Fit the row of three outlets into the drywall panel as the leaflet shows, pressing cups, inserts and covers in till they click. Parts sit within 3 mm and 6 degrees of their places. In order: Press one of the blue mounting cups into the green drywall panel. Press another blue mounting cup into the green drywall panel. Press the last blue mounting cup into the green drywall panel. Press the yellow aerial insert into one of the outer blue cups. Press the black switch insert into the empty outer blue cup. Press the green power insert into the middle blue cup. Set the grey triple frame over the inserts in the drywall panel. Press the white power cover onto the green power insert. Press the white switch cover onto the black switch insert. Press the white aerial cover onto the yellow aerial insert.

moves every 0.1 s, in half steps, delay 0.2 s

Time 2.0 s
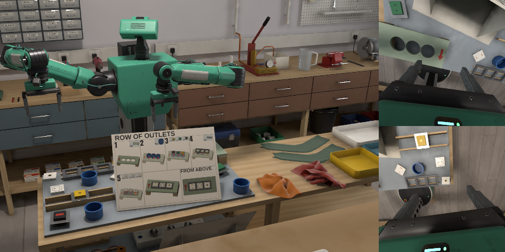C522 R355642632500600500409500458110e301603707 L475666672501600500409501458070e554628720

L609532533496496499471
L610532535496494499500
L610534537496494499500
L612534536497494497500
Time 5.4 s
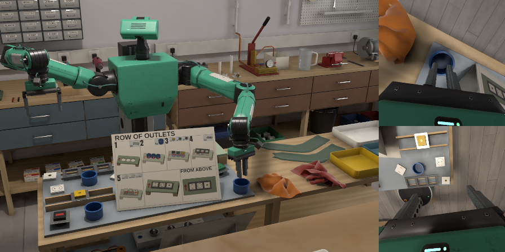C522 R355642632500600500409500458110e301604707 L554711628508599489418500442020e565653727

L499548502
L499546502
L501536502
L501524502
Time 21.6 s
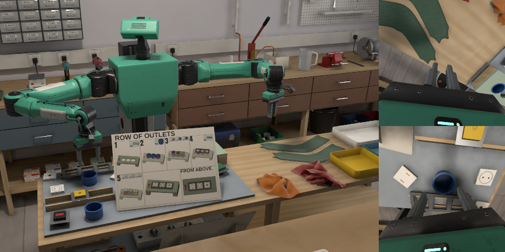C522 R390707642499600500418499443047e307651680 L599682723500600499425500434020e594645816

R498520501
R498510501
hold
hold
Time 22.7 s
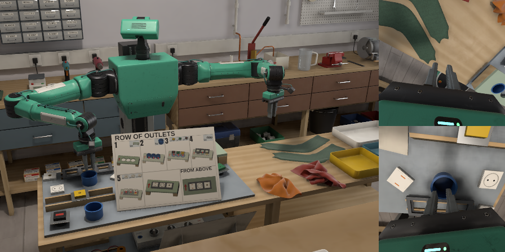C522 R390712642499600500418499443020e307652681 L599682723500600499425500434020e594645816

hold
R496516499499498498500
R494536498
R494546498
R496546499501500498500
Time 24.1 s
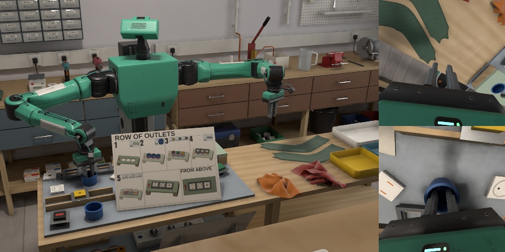C522 R388724641500600500418500443020e307655681 L599682723500600499425500434020e594645816

hold
R499488502
R499470502
R516454509
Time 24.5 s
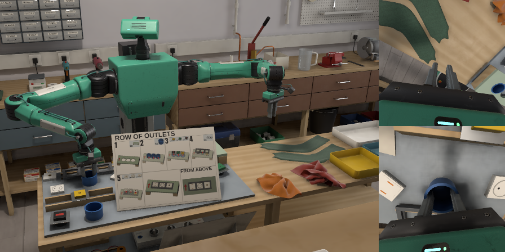C522 R389724642500600500418500443038e307654681 L599682723500600499425500434020e594645816

R542444521
R569444533e540492456
R589456544498500501500
R601470547
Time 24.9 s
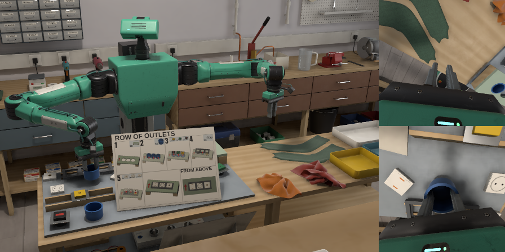C522 R395714644500600500418501443038e311653677 L598682724500600499425500434020e594645816

R604480550
R603484552
R604486550
R604488550e611504444
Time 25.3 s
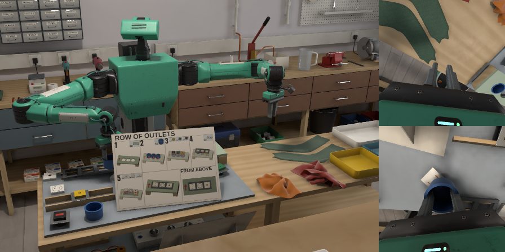C522 R417708654500600499418499443038e329655663 L599682723500600499425500434020e594646816

R604488550e611502450
R606486551e620502457
R606486551e626502465
R604486550e621502474
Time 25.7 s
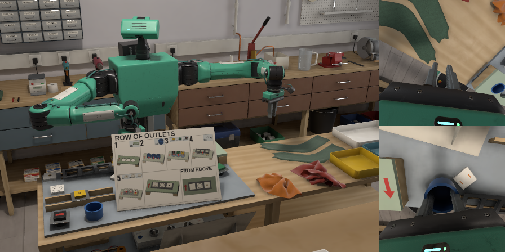C522 R441706665499600500418499443038e354655651 L599682723500600499425500434020e594645816

R604488550e622502483
R604488550e624500491
R604488550e625498500
R604490550e621494507
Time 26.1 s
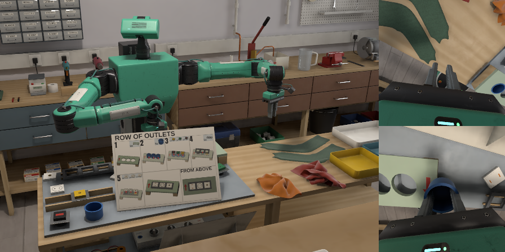C522 R465703675499600500418499443038e381655647 L599682724500600499425500434020e594645816

R601496551
R591504546
R576514538
R551522526
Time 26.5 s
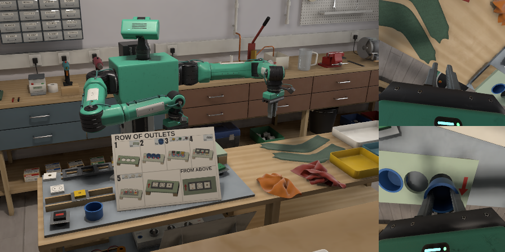C522 R488702686499600500418499443038e407655650 L599682724500600499425500434020e594645816

R526526512
R507520504
R499508502
hold
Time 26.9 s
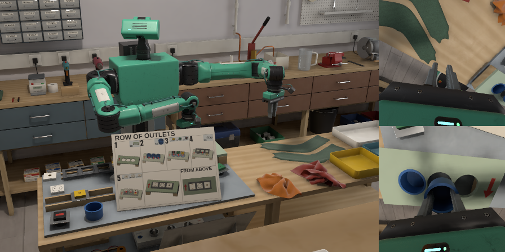C522 R498707690499600500418499443038e415658653 L599682724500600499425500434020e594645816

hold
hold
hold
R496498499
R494498498
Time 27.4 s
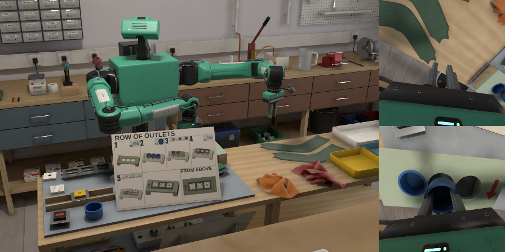C522 R498708690500600500418500443038e415658653 L599682724500600499425500434020e594645816

hold
hold
hold
R502500501
R505502497501500498500
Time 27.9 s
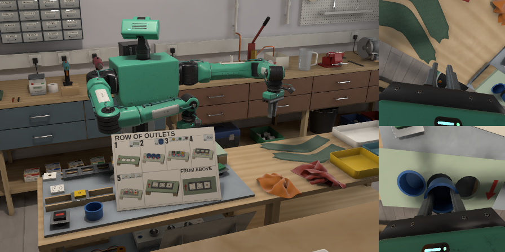C522 R498708690500600500418500443038e414658653 L599682724500600499425500434020e594645816

R505502497
R502502499
R502508501
R500518500
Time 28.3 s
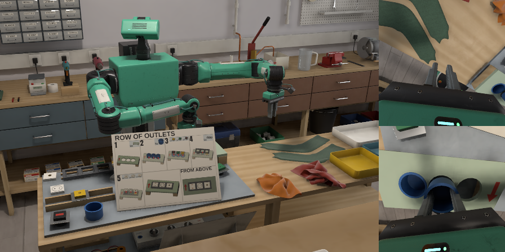C522 R499709689500600500418500443038e415658653 L599682724500600499425500434020e594645816

R498526501
R496532501
R498532499501500498500
R498530501
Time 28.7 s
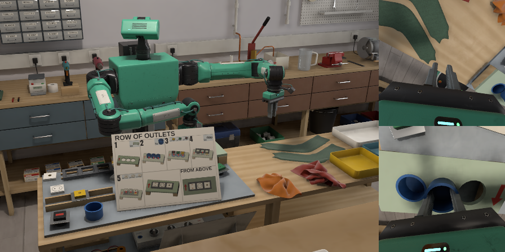C522 R499714689500600500418500443037e414662653 L599682724500600499425500434020e594645816

R498524501
R498520501
R498516501e500502500
R498512501
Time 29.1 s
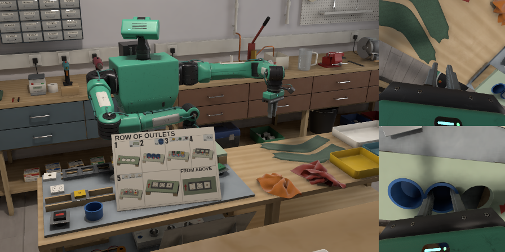C522 R499720689501600500418501443037e414665654 L599682724500600499425500434020e594645816

R498508501
R498502501 L498498499502500501500
R498500501 L498498499
hold
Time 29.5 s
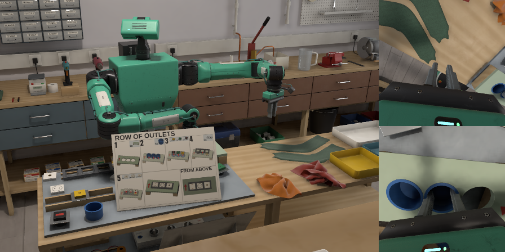C522 R499720689501600500418501443037e414664654 L599682724500600500425500434020e594645815

hold
R498500501500500500490
R498500501500500500490
R498500501500500500492
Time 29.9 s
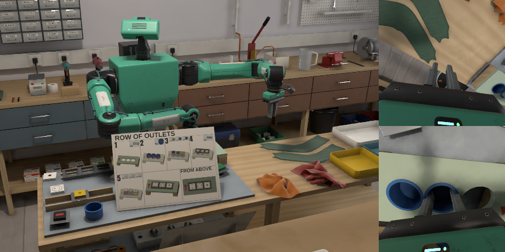C522 R499720689501600500418501443028e414664654 L599682724500600500425500434020e595645815

hold
hold
hold
R498494501
R498478501
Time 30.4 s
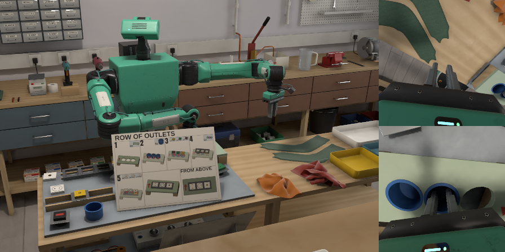C522 R499721689501600501418501443020e414664654 L599682724500600500425500434020e595645815

R496458501
R480436496
R460426488
R428438476
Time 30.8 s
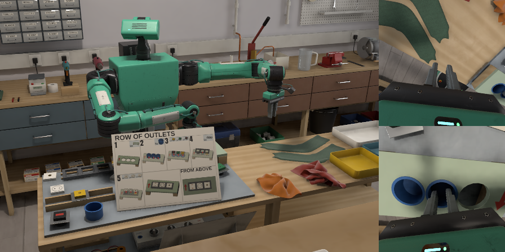C522 R498712689501600501418501443020e413660653 L599682724500600500425500434020e595645815

R399462467
R386480463e389488481
R384490463e381490487
R382496462499500502500
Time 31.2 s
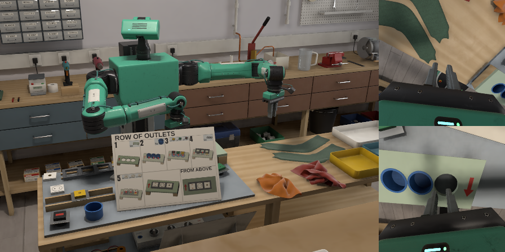C522 R479703683502600500418502443020e393656648 L599682723500600500425500434020e595645815

R382500462
R382498462
R382500462
R384500463
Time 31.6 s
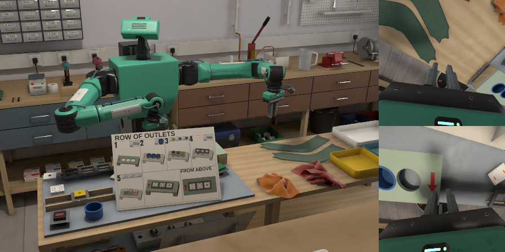C522 R454702675501600500418501443020e365655649 L599682724500600500425500434020e595645815

R384500463e372490543
R384500463e378488553
R384500461e381490562
R387500458e392488568
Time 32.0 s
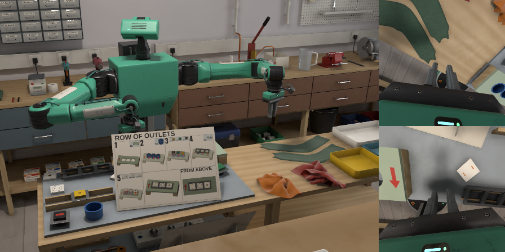C522 R428702666501600500418501443020e336654658 L599682724500600500425500434020e595645815

R389500452501502502500
R400498438
R412498423
R432498406
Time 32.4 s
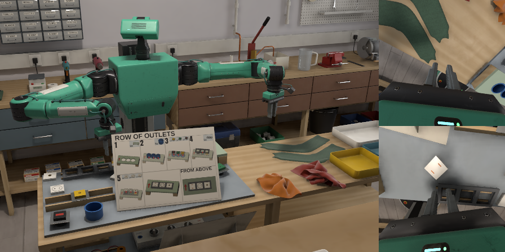C522 R405702655501600501418501443020e314651673 L599682724500600500425500434020e595645815

R453498394
R476500384
R494500381e538500463
R509498381e552500453
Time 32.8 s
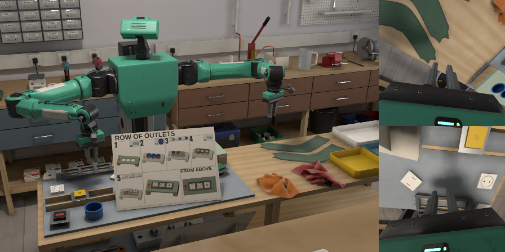C522 R393702633501600501418501443020e312651676 L599682724500600500425500434020e595645815

R517498382e564502446
R521498381e573506445
R525500382e579502446
R531508384
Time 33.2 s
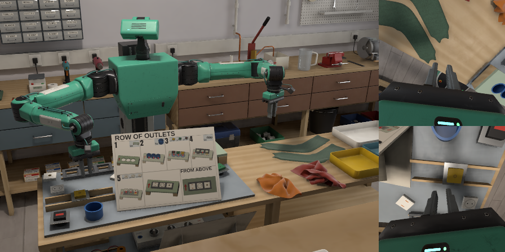C522 R395702607500600501418501443020e324652665 L599682723500600500425500434020e595645815

R539514393
R548522416
R551528442
R544526472
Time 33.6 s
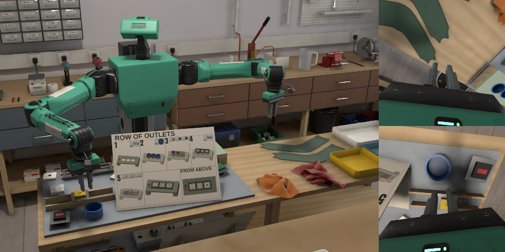C522 R402706584500600501418501443020e343653655 L599682723500600500425500434020e594645815

R533520493
R518512503
hold
hold
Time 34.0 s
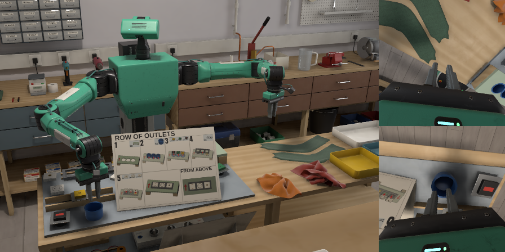C522 R409711580500600500418500443020e351655652 L599682724500600500425500434020e594645816

hold
hold
R501498502
R503498503
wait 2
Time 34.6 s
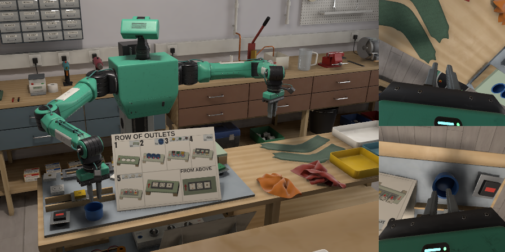C522 R409711581500600500418500443020e351655652 L599682724500600500425500434020e594645816

hold
R494504500
R490512499
R485520495
R485524495
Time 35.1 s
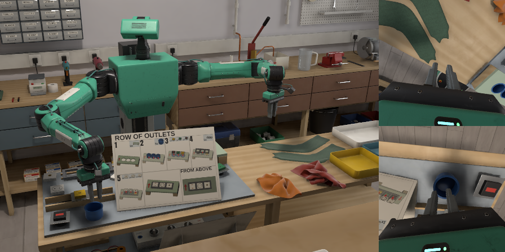C522 R409712580500600500418500443020e350656652 L599682724500600500425500434020e594645815

R488530498e505506497
R494534500
R498532501
R499530502
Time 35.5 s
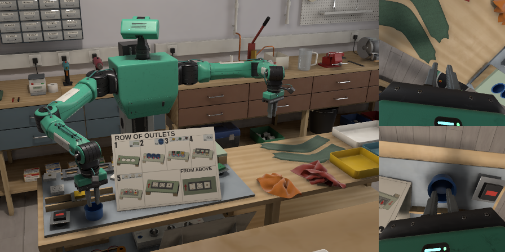C522 R406718580500600500418500443020e350658653 L599682723500600500425500434020e594645815

R499522502
R499514502
R499506502
hold
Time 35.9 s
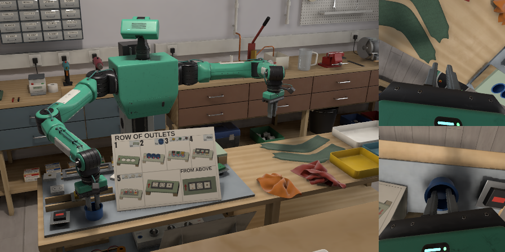C522 R406724580500600500418500443020e351660653 L599682723500600500425500434020e594645815

hold
R498498501500500500521
hold
hold
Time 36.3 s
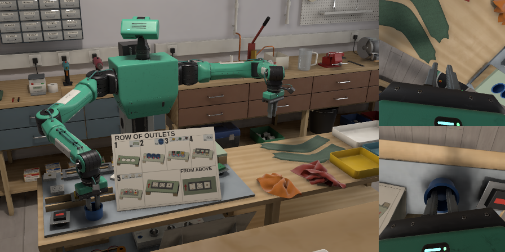C522 R406725579500600500418500443028e351660653 L599682723500600500425500434020e594645815

R499498502
R499496502
R499480504
R498458508
R490436526
